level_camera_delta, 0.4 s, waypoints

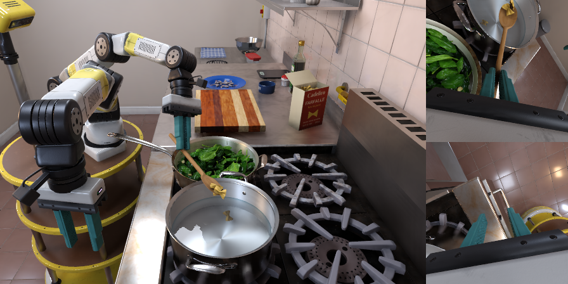R -258 475 432, 0 100 -3, -99 0 15, 44. L -87 449 764, 4 78 -62, -78 -37 -51, 11. Camera 624, 0 50 87, 100 0 0

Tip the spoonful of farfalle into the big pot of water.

R500500500 L492499482476482550489
